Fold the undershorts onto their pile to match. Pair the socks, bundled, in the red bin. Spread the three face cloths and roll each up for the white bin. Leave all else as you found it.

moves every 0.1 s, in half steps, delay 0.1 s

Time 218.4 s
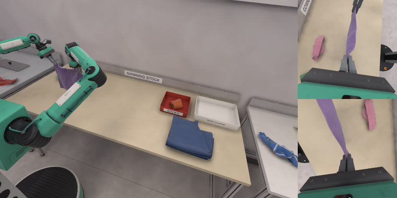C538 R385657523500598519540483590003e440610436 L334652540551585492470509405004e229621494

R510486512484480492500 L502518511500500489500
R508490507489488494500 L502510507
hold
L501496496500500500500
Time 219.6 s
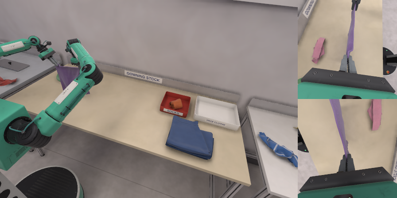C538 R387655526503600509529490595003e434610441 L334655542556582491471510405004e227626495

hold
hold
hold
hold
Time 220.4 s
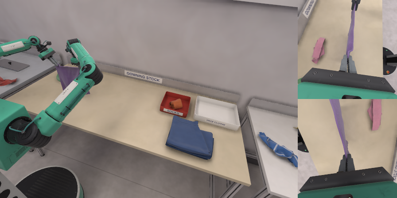C538 R387655526503600509529490595003e434610441 L334655542556582491471510405004e227626495

hold
hold
hold
hold
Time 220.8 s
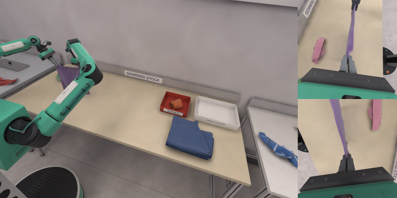C538 R387655526503600509529490595003e434610441 L334655542556582491471510405004e227626495

hold
hold
hold
hold
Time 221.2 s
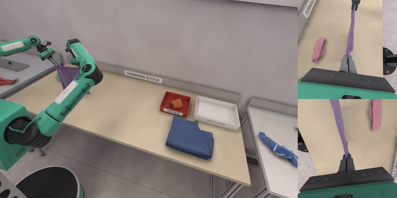C538 R387655526503600509529490595003e434610441 L334655542556582491471510405004e227626495

hold
R502500501 L502500501
R509508522 L507510522501500503500
R516518542 L514520543
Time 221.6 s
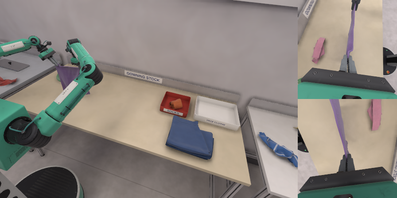C538 R388655528503600510529490595003e433611442 L334655544556582492471510405004e229626496

R517524545 L515528546501500503500
R513524533 L511528534502500505500e536506513
R507520515 L505522517e521500506
R504518501503500499500e498508506 L501518503505500504500e511504504
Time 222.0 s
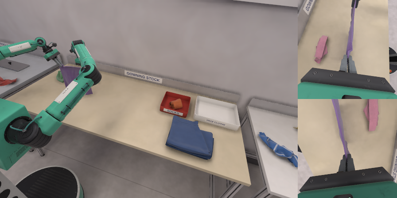C538 R390660536503600509529491595003e430614446 L337661552554584492470509405004e234628498

R499520487507500498500e511500493 L496518488509498503500e492504499
R493518472510500497500 L491520471514498503500
R489518455511500498500 L488518457516500502500
R485518448514500497500 L486518450515500501500
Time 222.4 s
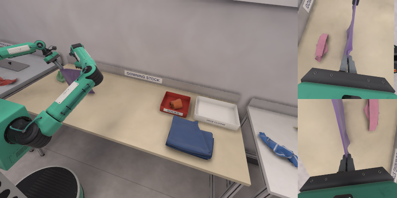C538 R390665532505599514529485594003e433614444 L336666549552586498471516406004e231627497

R486520452512500496500 L487520455512498502500
R489520462510498497500 L489522462512498502500
R490524469509498499500 L490522469511500500500
R492524469510500497500 L492524469511500500500
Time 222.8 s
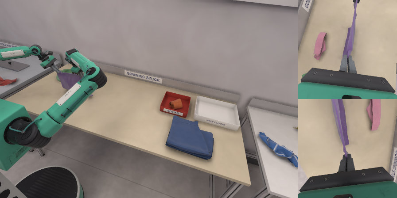C538 R387669523507597523528476593003e441613438 L333670540551586507472524407004e223627493

R492524469510500497500 L491524471511500500500
R492522469510500497500 L492522469511500500500e480500490
R492524469510500497500 L491524471511498500500e483496489
R491526471510500497500 L491526471513498500500
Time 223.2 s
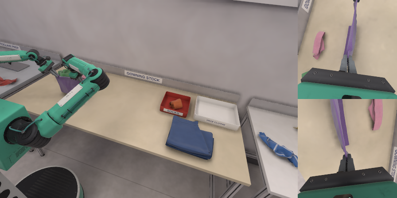C538 R385675517509595529528469591003e445613435 L331676534551585513472531409004e217628491

R492526469510500497500 L491526471511500500500
R492526469510500497500 L492526469509500499500
R492528469507500498500 L490530469508498501500
R490530469507500498500e505502498 L490530469508498501500
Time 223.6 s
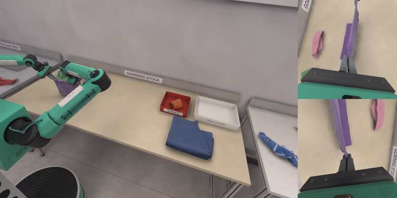C538 R383682510511593536527462589003e448614432 L329683527551584520473538412004e212629488

R490530469509500499500e503500497 L491530471510500502500
R492530469510500497500 L491532471511500500500
R492532469508500496500 L490532469509498499500
R492534469508500496500 L490532469509498499500
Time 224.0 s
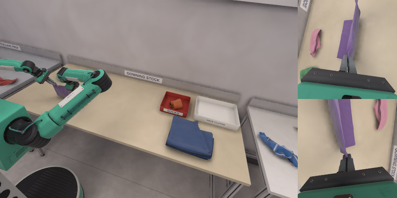C538 R381689504513590541527457586003e448614431 L327690521551582526473544414004e209630487

R490534469507500498500 L492532469508498501500
R491532467509500499500 L492532469508498501500
R493534467510500497500 L492534469510498502500
R491536467508500496500 L490536469512496502500
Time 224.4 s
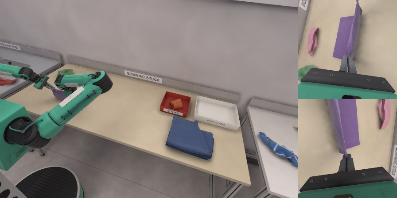C538 R379695499514588546526452584003e449616432 L325696515550581531474548416004e208632486

R489536466507500498500 L490536469510496502500e505512504
R491536467507500498500 L491538467509496503500
R493538467508500496500e496518516 L491536467509496503500
R493536467510500497500e489514517 L493536467511496504500
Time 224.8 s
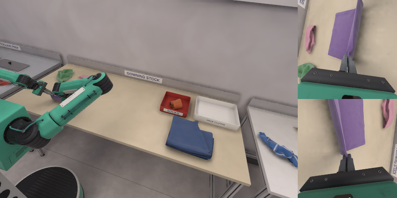C538 R377704492515585550525447581003e449620434 L323705509547580538475553419004e207635487

R490534471510500497500e493518519 L491534471510496502500
R491532471507500498500e491522518 L493532474510496502500
R495530475507500498500e494526517 L492528476509496503500
R494526476507500498500e494526517 L494526476508498503500
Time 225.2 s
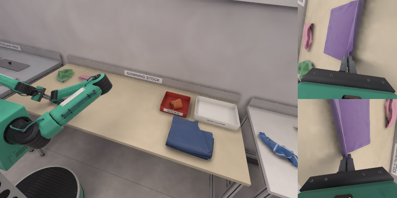C538 R375711486517582555524442578003e447623438 L321712503545578544476558422004e209641489

R495524479505500498500e489522517 L495522479508498501500
R495522479505500498500 L494522481506496500500
R496520482505500498500 L494520481506496502500
R497518484505500498500 L495518483508498503500
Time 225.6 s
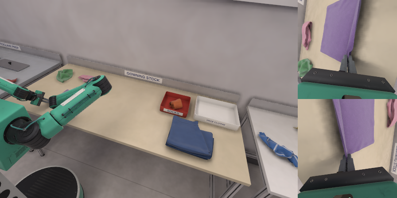C538 R374717482518579559523439576003e445628441 L320718499543576549477561424004e210645491

R498510489 L497510490
hold
R499498497502502501500 L501498498
hold
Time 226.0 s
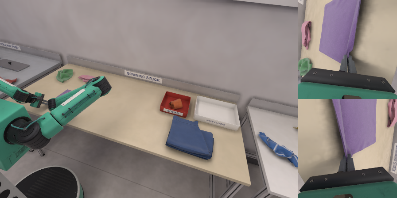C538 R374718480519578560523437575003e444630443 L320720497542575551477563426004e212648492

hold
hold
hold
R503496503500500500510 L501496503500500500510
R504492508500500500519 L502492507500500500518
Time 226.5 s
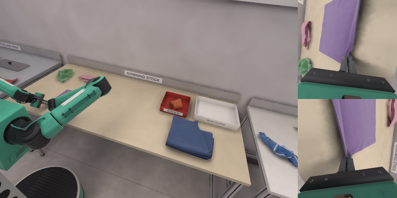C538 R374718481519578560523437574013e444630443 L320719498542575551477563426013e212648492

R502490505 L502490505
R500492500 L502492501
R498494493493498502500 L498494493492500504500
R495496485485498505500 L495496483485498507500
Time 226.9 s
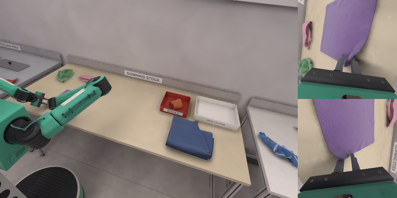C538 R374717481519578559523438575022e445630442 L320718498542576550477562425022e212647492

R495498475481500506500 L493498474482498508500
R493500467481500506500e505488491 L491500467482500508500
R491498467481500506500 L491498467480500508500
R488494468478500507504 L493496467479498509504e508474503
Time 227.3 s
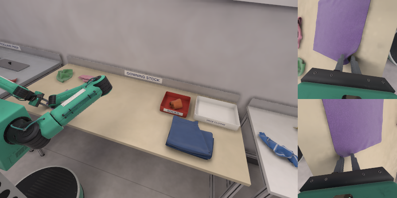C538 R372717476515586548525449582022e446628440 L318718493537584540474550418022e212644492

R491490471478500509500 L493492472479498511500e508470503
R495486475476498512504 L493486474477500511504e505470498
R496480477475498514500 L494478476475500510500
R494474481477498515504 L495474479475500510503
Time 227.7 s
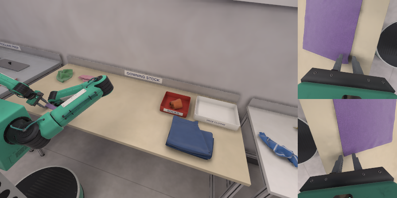C538 R371715471508594533528466590030e449625437 L317716488530592526472534410030e213638491

R493470489482498519500 L498472489478500509500
R494472498486496520503 L504472495480500503504
R495470507488496521500 L510470502480500501500
R495468513487498523503 L512468507482500502503
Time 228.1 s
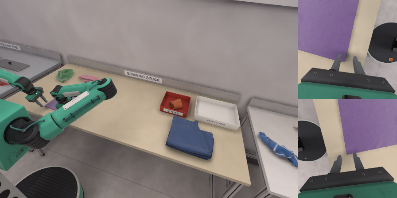C538 R369709469494598521529482594037e455625430 L317710486526596510471518406037e213633490

R497466520489498524500 L517466513482502502500
R497468525490496522500e518510481 L518468515483502500500e513488505
R498478516493498512500e507504492 L511478510489500500500
hold
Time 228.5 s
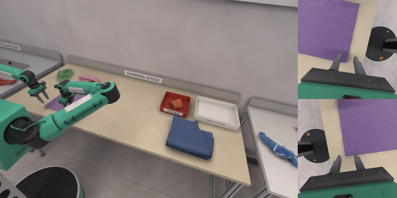C538 R369703474478597512529495595040e460628424 L320704489525597498470506405040e215631491

hold
hold
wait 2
R499500497
R499502497
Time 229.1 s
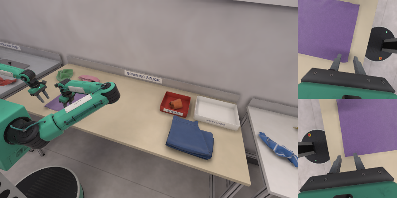C538 R369702474478597512530495595040e460628424 L320703489525597497471505405040e216630491

hold
hold
hold
R499498497
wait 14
R487518501503500499497 L503516499503502499497
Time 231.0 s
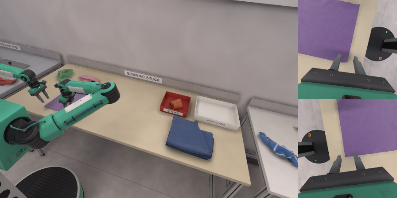C538 R368703474478597512530495595040e460628424 L320703489525597498471505405040e215630491

R473536503504502500500 L503536497505502498500
R469542503505502498500 L503544499505502498497
R473536503507502498495 L503538499505502498495
R481532499507504498500 L503530499507502498500
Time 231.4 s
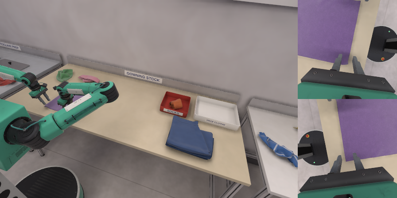C538 R364709475479597515530492595037e457630430 L321710489526597500469508405034e216634492

R490528498507504498500 L503526497507502498500
R494522498 L503524497
R498520499e495508509 L501522498
R500518500e495506507 L500516500
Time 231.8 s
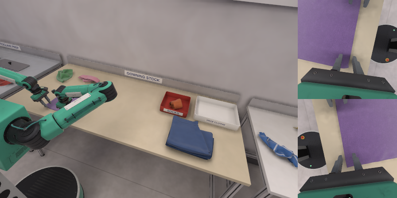C538 R361715475480596519532488594032e455633433 L321716489527596503468512406032e218637493

R501516498 L500514500
R499512497 L499512497e501502503
R501508498 L499508497
L501504498
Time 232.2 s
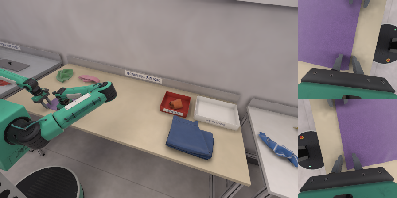C538 R361719476480596519532488594032e454634435 L321720489527596503468512406032e218638494

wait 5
R499498497
hold
hold
hold
R501502498 L499502497
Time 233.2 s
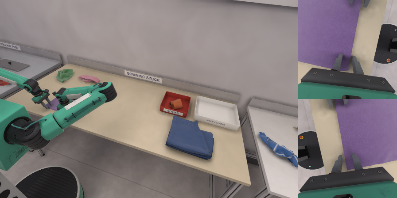C538 R361719476480596519532488594032e454634435 L321720489527596503468512406032e218638494

R501506498 L499506497
R501510498 L501510498
R499510497 L501508498
L501504498
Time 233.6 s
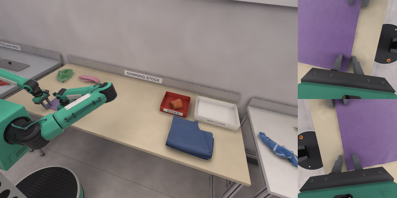C538 R361721476480596519532488594032e454635435 L321722489527596503468512406032e218639494

hold
hold
R500500500500500500497 L500502500503500499497
R501500503503500499493 L500502500503500499493
L501502503503500499500
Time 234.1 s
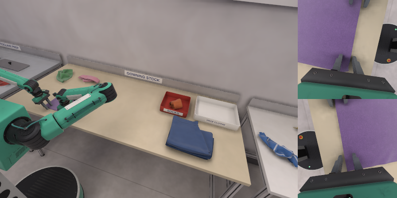C538 R361721475480596519532488594028e454636435 L321722489527596503468512406029e218639494

R501500503503500499496 L503502503503500499496
R501500503504500500500 L503502503505500498500
R501500503504500500497 L503500503505500498496
R501500503
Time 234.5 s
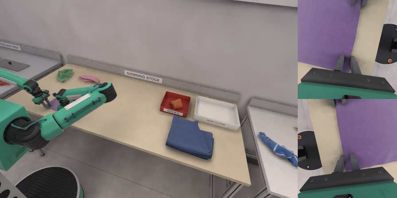C538 R361721476481596521532486594021e454636435 L321722490528596505468514406022e218639494

R501500503503500499496 L503500503503500499496
L501500503503500499500
R499498502503500499496 L501500503503500499497
R501498503504500500500 L502500501503500499500
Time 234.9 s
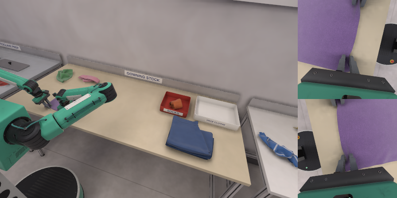C538 R362721477482596522532484593014e454636435 L322722491528596507468516407014e218639494

R501498503503500499497 L502500501503500499497
R502500501503500499500 L502500501503500499500
R500498500503500499497 L500498500503500499497
R500498500 L500498500503500499500
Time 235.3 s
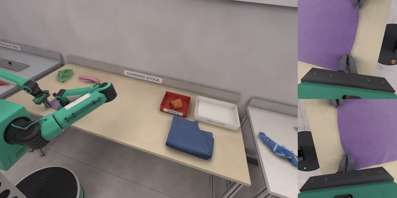C538 R362721478482595524532482593005e454635436 L322722491529595508468518407007e218640494

R502500501502500501500 L500500500503500499500
R502500501 L501500503
R500498500503500499500 L501500503502500501500
hold
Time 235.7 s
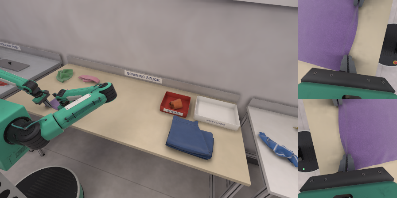C538 R362721478482595525532481593003e454636435 L322722492530595509468519407003e218640494

R500500500
hold
hold
R503490499490500503500 L500492500490500503500
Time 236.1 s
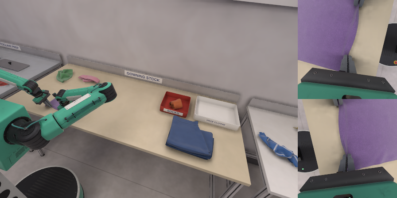C538 R362721478483595526532480593003e454636436 L322722492530595510468520407003e218640494

R502480501480500508500 L498482499480500508500
R501478503475500510500 L499478502475500510500
R504482501473500509500 L501480503475500510500e515490506
R503484503474500507500e499504502 L501484503474500507500e517494506
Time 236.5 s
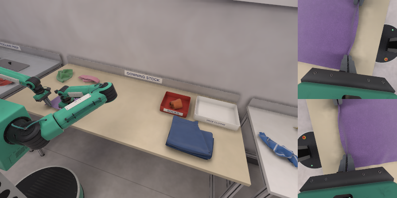C538 R362718479478597513532495595003e454635434 L322719493525597497468505405003e219638494

R503486503474500507500e498508506 L500486504474500507500
R502486507475500510500e497516508 L502486507476500508500
R504488508473500509500 L504488508475502510500
R505488508473500509500 L504488508473502509500
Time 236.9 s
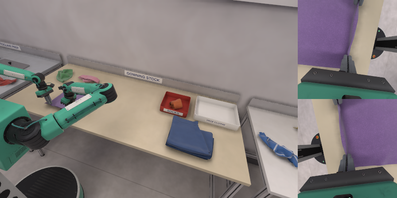C538 R363715480472596494532515594003e454637435 L322716494519596479468485406003e222637496

R505490510475500510500 L505488510473500509500
R505492510476500508500 L505490510476500508500
R505494510474500507500 L502494511476500508500
R504494512471500509500 L502496511471500509500
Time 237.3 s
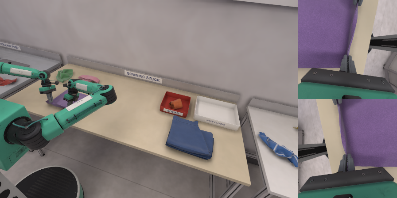C538 R364714483466591477530534589003e453641437 L324714497513591460469466411003e228640498

R504498512469500510500 L504498512468500512500
R506502513468500512500 L506502513468500512500
R506506513468500512500 L505504515468500512500
R505508515468500512500 L505508515468500512500
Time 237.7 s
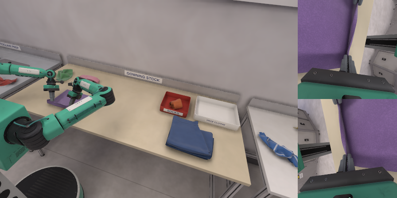C538 R365714486459580457527556578003e450648442 L324714500507580441473444422003e235645501

R505510515469498510500 L505510515471502510500
R506512517469498510500e464540529 L505512517471502510500
R507512515471500510500e464536527 L506512517471500510500
R503508510480500508500 L505508510480500508500
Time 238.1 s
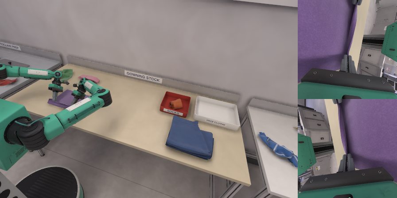C538 R367716490453565440521574563003e444656447 L326717504500565424478426437003e245652504

hold
R500498496
hold
hold
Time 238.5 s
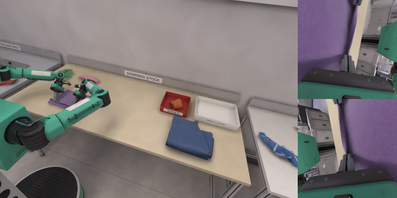C538 R367717491452560436520578559003e441659449 L326717505499560420480422441003e249655505

hold
hold
R499498497500500500510 L499498497500500500506
R500496496503500499505 L498498495503500499500
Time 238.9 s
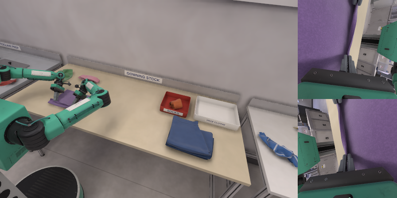C538 R367717491452560436520578559003e441659449 L326718505499560420480422441003e249655505

R500496496505500498508 L498496495505500498507
R500494496507500498500 L498494495507500498500
R499496497508500496500 L501496498507500498500e500490500
R503498503510500497500 L502498505510500497500e502490501
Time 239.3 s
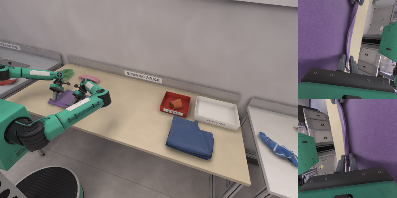C538 R367716490453563439521576562014e442658448 L326717504500563422479424438014e248654505

R505500510512500496500 L503500510512500496500
R506500517512500496500 L505500515512500496500
R506498519512500496500 L508498520512500496500
R506500517512500496500 L508498518513500494500
